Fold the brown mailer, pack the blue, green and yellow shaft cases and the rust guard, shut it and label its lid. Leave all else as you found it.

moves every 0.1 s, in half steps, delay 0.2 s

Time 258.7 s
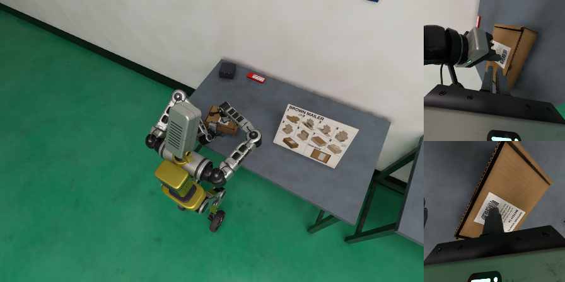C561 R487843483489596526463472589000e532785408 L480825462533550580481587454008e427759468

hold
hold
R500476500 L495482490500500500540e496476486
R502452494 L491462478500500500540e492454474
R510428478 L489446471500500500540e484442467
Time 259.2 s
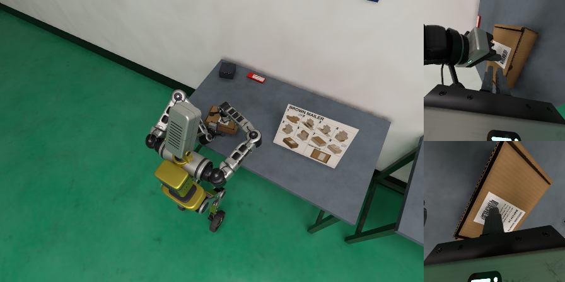C561 R487843483489596526463472589000e532785408 L480825462533550580481587454008e427759469

R521420456500500500540 L489442471500500500522e479438461
R533430433500500500540 L490450473e479452468
R543450415500500500540 L492464478
R540464419500500500536 L497482491
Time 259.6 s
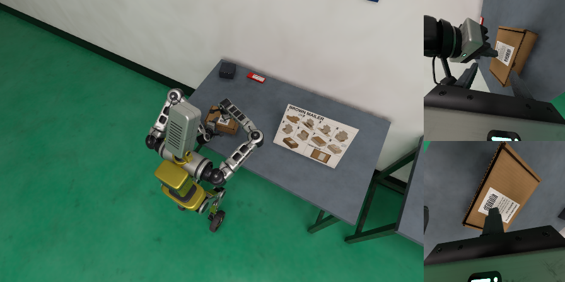C561 R489829478489596526463472589002e535779404 L478815457533550580481587454070e424748462

R532472431 L499494497
R524478449e523488451
R518486464e514490465
R511492480
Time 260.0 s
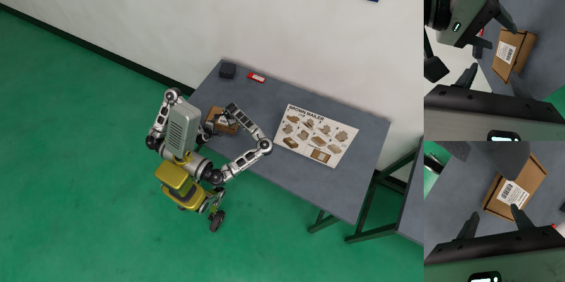C561 R497820462490596527463471588070e544775388 L477810454533550580481587454070e422744460

hold
hold
hold
hold
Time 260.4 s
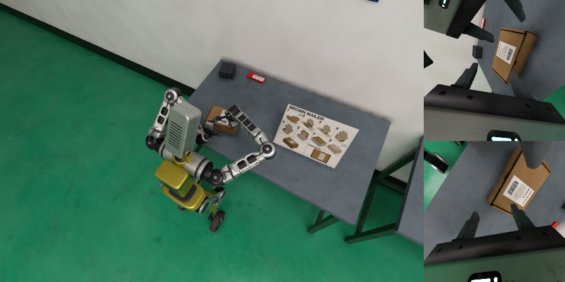C561 R500818456490596526463472589070e546774383 L477810454533550580481587454070e422744459

hold
hold
hold
hold
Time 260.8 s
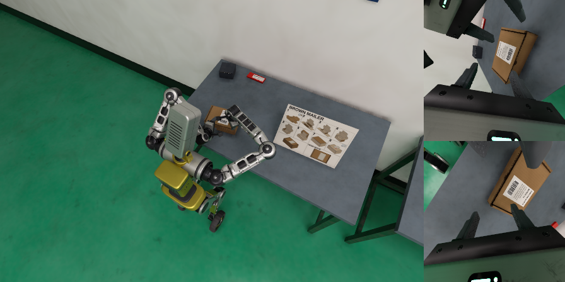C561 R499818457490596526463472589070e546774383 L477810454533550580481587454070e422744459

hold
hold
hold
hold
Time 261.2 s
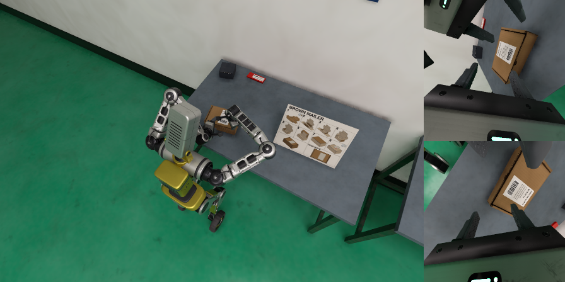C561 R499818457490596526463472589070e546774383 L477810454533550580481587454070e422744459

done
